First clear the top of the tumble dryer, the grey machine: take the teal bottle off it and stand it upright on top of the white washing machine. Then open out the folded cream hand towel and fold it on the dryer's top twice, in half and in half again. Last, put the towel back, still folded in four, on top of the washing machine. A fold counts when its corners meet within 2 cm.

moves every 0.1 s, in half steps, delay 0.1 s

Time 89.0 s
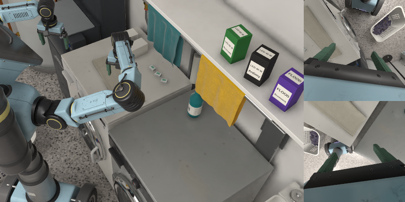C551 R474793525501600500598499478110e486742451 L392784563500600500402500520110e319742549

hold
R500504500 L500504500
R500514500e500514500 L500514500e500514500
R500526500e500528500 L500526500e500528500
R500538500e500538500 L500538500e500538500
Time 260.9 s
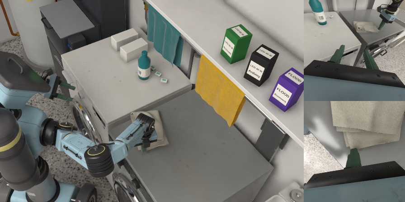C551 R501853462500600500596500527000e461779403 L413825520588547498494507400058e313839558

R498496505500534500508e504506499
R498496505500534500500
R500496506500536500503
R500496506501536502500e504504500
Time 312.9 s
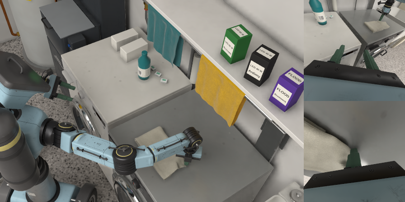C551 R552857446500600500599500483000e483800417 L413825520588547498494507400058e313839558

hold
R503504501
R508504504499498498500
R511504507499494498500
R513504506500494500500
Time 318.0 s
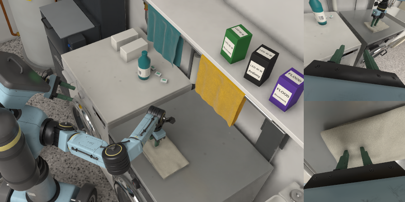C551 R514855474500600500554500416036e475788411 L413825520588547498494507400058e313839558

R500504500500500500490
R500506500500500500490
R502506499500500500490
R502504499500500500491
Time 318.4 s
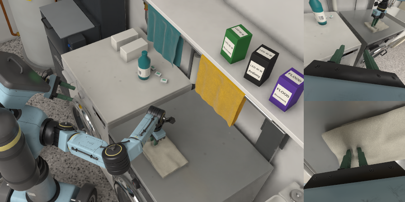C551 R514855474501600500554500416018e475788411 L413825520588547498494507400058e313839558

R500504500500500500491
R500506500498500501494
R500506500498498501494
R500504500500498500495
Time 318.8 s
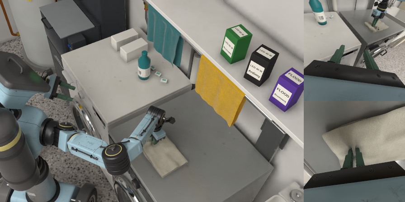C551 R514855474501600500554499416010e475788411 L413825520588547498494507400058e313839558

R500504500500500500495
R502506499500500500495
hold
hold
R500492500
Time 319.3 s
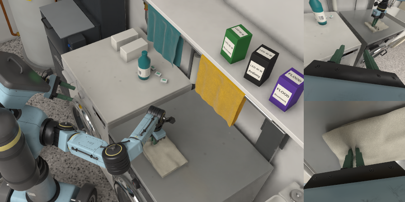C551 R514855474501600500554499416010e475788411 L413825520588547498494507400058e313839558

R498484501
R499480503
R499476503501502502500
R499476503
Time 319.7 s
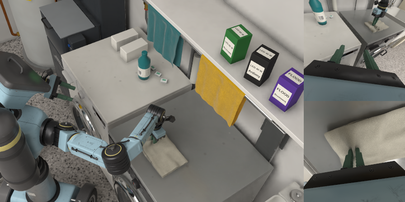C551 R514852474501600500554499416009e475788411 L413825520588547498494507400058e313839558

R499480503
R500488500
R500496500
hold
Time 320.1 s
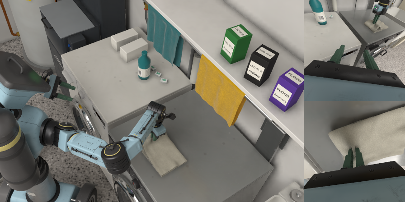C551 R513848475500600500554500416009e474787411 L413825520588547498494507400058e313839558

hold
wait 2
R502512499
R501526497
R501532497500498500500
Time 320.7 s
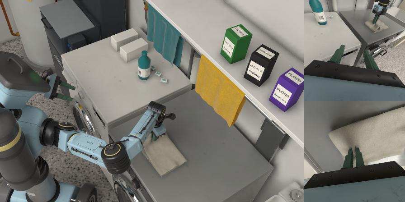C551 R514849475500600500554500416009e475787411 L413825520588547498494507400058e313839558

R501528497
R501516497
R500506500
hold
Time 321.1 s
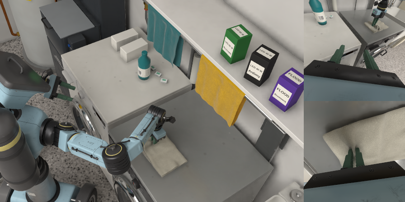C551 R514854474500600500554500416009e475788411 L413825520588547498494507400058e313839558

hold
hold
R500504500
hold
hold
R500504500500500500529
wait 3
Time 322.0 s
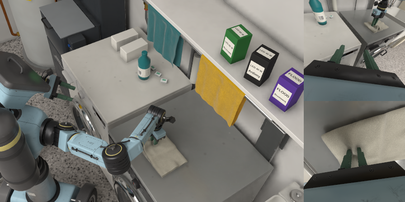C551 R514855474500600500554500416025e475788411 L413825520588547498494507400058e313839558

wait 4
R500504500
hold
hold
hold
R500490500
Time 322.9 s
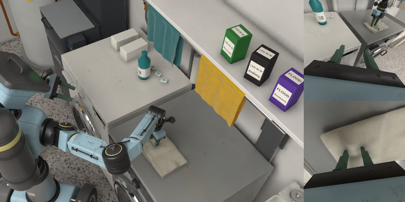C551 R514855474500600500554500416038e475788411 L413825520588547498494507400058e313839558

R500482500
R500488500
R500496500
hold
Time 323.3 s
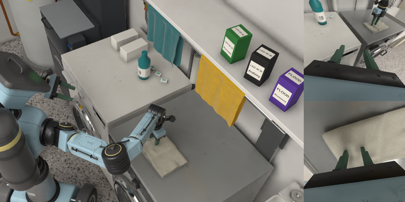C551 R514853474500600500554500416038e475788411 L413825520588547498494507400058e313839558

R500498500500500500492
hold
hold
hold
R500504500
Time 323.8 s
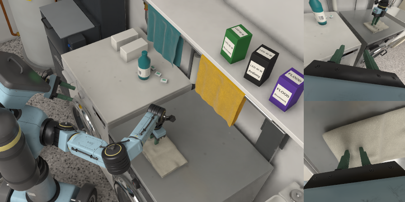C551 R514852474500600500554500416030e475788411 L413825520588547498494507400058e313839558

R500510500
R500510500
hold
R500502500
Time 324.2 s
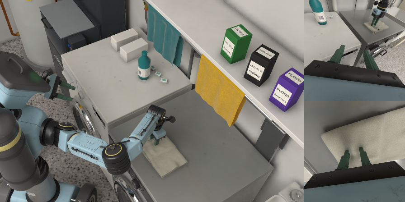C551 R514854474500600500554500416030e475788411 L413825520588547498494507400058e313839558

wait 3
R500504500
R500506500
R500506500
R500506500
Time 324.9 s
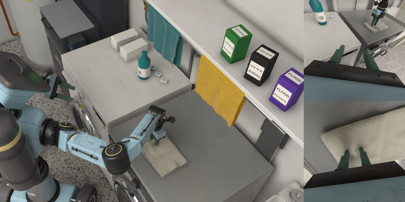C551 R514854474500600500554500416030e475788411 L413825520588547498494507400058e313839558

R500506500
R500506500
hold
hold
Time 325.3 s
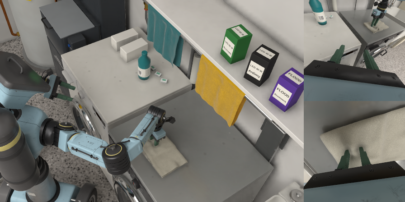C551 R514855474500600500554500416030e475788411 L413825520588547498494507400058e313839558

hold
R500504500500500500490
R500504500500500500490
R500506500500500500490
R500506500500500500490
R502504499501500502490
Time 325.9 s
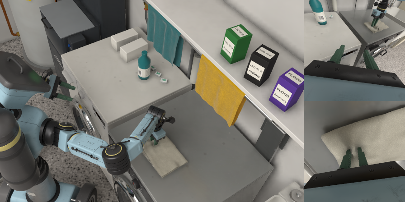C551 R514855474500600500554500416021e475788411 L413825520588547498494507400058e313839558

R502504499501500502490
R500506500
hold
R500506500500500500493
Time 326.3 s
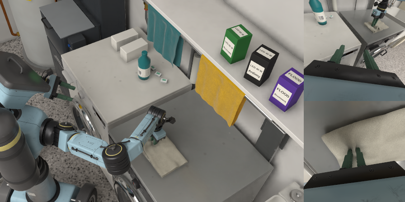C551 R514855474500600501554501416013e475789411 L413825520588547498494507400058e313839558

R499506498500500500493
R499504498500500500495
R500504500498500501495
R500506500498500501495
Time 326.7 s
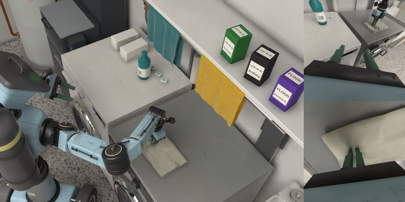C551 R514855474500600501554501416010e475788411 L413825520588547498494507400058e313839558

hold
hold
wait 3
R500494500
R500488500
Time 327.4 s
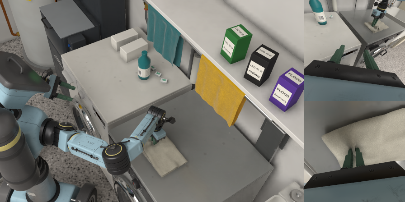C551 R514855474500600500554500416010e475788411 L413825520588547498494507400058e313839558

hold
R500498500500500500514
hold
hold
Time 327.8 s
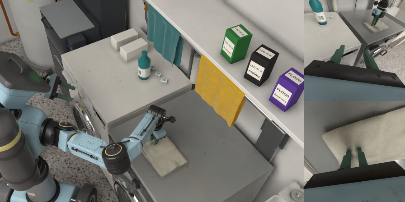C551 R514854474500600500554500416024e475788411 L413825520588547498494507400058e313839558

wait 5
R500500500500500500490
R500500500500500500490
R500500500500500500490
R500500500500500500493
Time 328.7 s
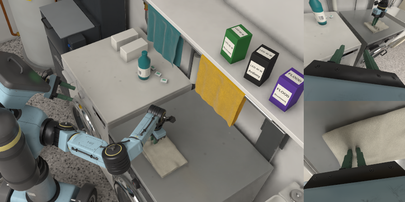C551 R514854474500600500554500416014e475788411 L413825520588547498494507400058e313839558

R500500500500500500494
R500500500500500500495
R500500500500500500495
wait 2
R497488503
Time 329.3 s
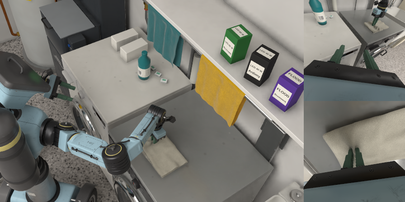C551 R514854474500600500554500416009e475788411 L413825520588547498494507400058e313839558

R495476508
R495468510
R495468510
R493470509
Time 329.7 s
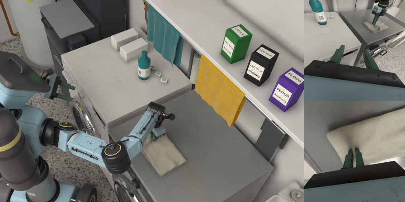C551 R513849476500600500554500416009e475787412 L413825520588547498494507400058e313839558

R495474508
R498484505
R499494503
hold
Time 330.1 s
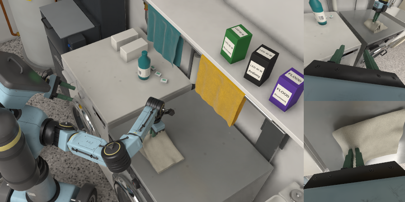C551 R512844477500600500554500416009e475786412 L413825520588547498494507400058e313839558

hold
R502510495
R505520490
R507522489499500498500
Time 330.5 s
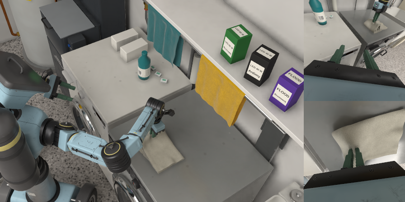C551 R512845477500600500554500416009e475786412 L413825520588547498494507400058e313839558

R507524489
R507524489
R505524492
R504524494
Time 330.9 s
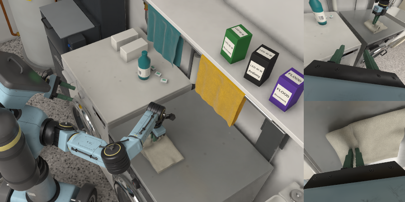C551 R514850474500600500554500416009e474787411 L413825520588547498494507400058e313839558

R503522497
R501516497
hold
hold
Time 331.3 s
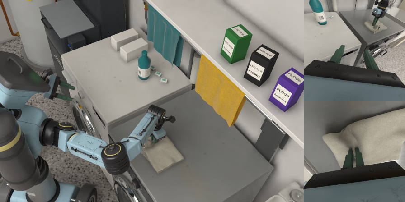C551 R514853474500600500554500416009e475788411 L413825520588547498494507400058e313839558

R501500502
R499492503
R499488503
R499488503
R499492503
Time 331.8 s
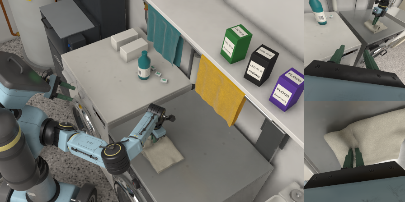C551 R514851474500600500554500416009e474787411 L413825520588547498494507400058e313839558

R501496502500500500511
hold
R500500500
hold
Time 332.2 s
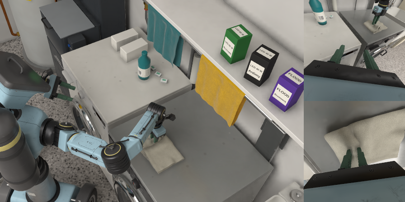C551 R514850475500600500554500416020e475787411 L413825520588547498494507400058e313839558

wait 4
R500498500
R500496500
R500496500
hold
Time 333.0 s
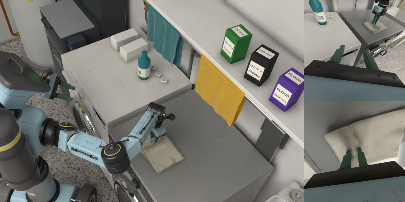C551 R513850475500600500554500416020e474787411 L413825520588547498494507400058e313839558

hold
R500500500500500500490
R500500500500500500490
R500500500500500500494
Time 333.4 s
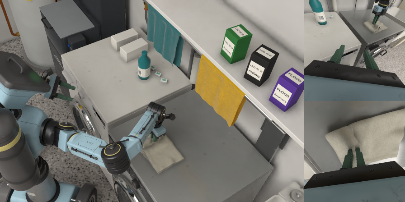C551 R513849475500600500554500416011e474787411 L413825520588547498494507400058e313839558

R500500500500500500494
R500500500500500500494
hold
R500500500500500500495
hold
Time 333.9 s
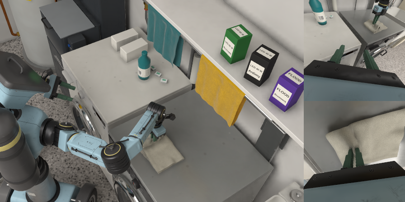C551 R513849475500600500554500416009e474787411 L413825520588547498494507400058e313839558

hold
hold
R500500500500500500515
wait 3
R499492498500500500509
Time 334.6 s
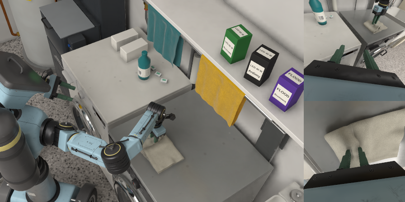C551 R513849475500600500554500416024e474787411 L413825520588547498494507400058e313839558

R496478495
R489472487500500500507
R477478479
R473486474500500500504
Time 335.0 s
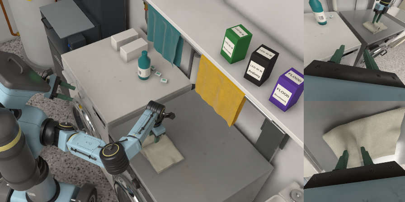C551 R512846473500600500554500416040e473786410 L413825520588547498494507400058e313839558

R474492476
R480496482
hold
R497500499
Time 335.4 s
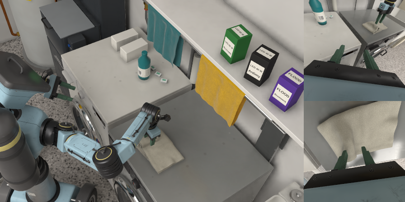C551 R507844469501600500554500416044e467784405 L413825520588547498494507400058e313839558

hold
hold
R511502490
R526504478500502500497
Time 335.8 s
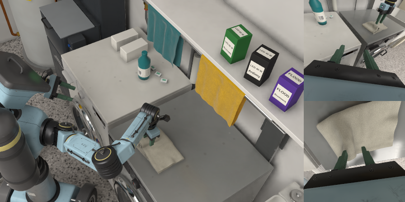C551 R507844468500600500554500416044e467784405 L413825520588547498494507400058e313839558

R542504463
R553504453500502500495
R560506448500502500500
R563510447500504500500
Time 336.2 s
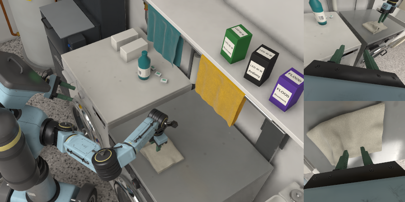C551 R516845459500600500553500415038e467785404 L413825520588547498494507400058e313839558

R557514451
R545520460
R531528474
R522536483
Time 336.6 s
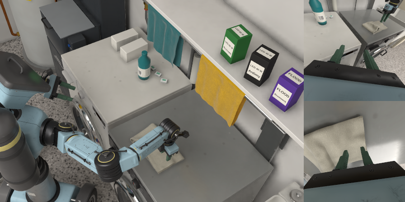C551 R527848450499600500552501414038e468788404 L413825520588547498494507400058e313839558

R514536491
R507530495
R503518497
hold
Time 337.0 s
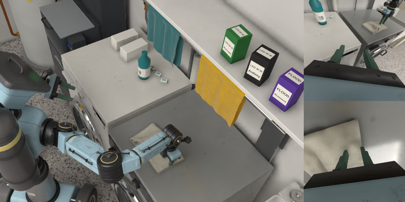C551 R530855448500600500552500414038e470791404 L413825520588547498494507400058e313839558

hold
R498498501500502500497
hold
R500500500
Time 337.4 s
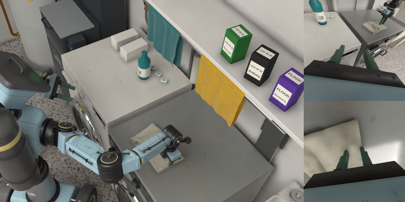C551 R530855448500600500551500414035e470791404 L413825520588547498494507400058e313839558

hold
R500504500
R500506500
R500506500
R500506500
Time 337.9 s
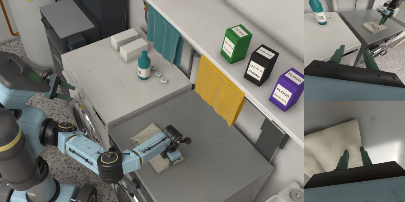C551 R530856448500600500551500414035e470791404 L413825520588547498494507400058e313839558

R500506500
R500506500
R500508500
hold
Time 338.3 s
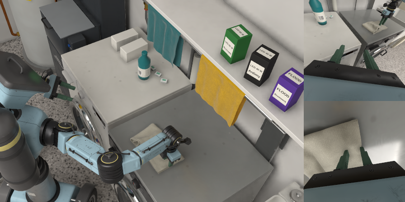C551 R530857448500600500551500414035e470791404 L413825520588547498494507400058e313839558

hold
R500506500500500500490
R500504500500500500490
R500506500500500500490
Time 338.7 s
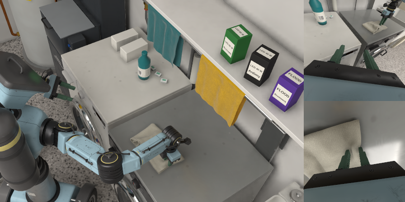C551 R530857448500600500551500414025e470791404 L413825520588547498494507400058e313839558

R500506500500500500490
R500504500500500500490
R502506499500498500492
R502506499498498501493
